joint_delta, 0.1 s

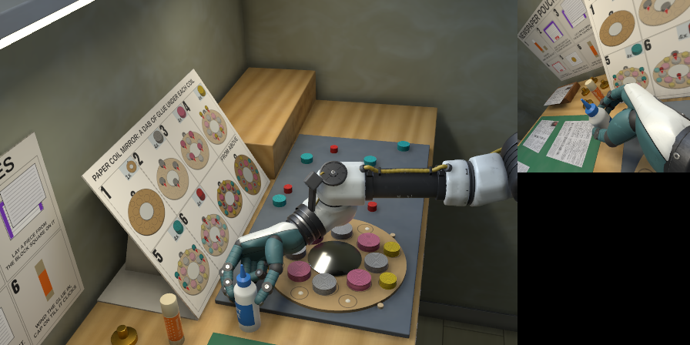R joints 17 11 71 72 -43 6, 579 -148 64, 22 88 -41, 97 -25 -2, 29, tips 16 22 125, 24 66 125, 6 67 125, -10 43 56, -22 41 51. Torso joints 435. Base. Camera 465 486 684, 10 -84 -53, -99 -8 -7

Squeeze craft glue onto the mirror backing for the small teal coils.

R500500499500500499485t500505499i499498499m500497499r500500500l501500501 B500500500
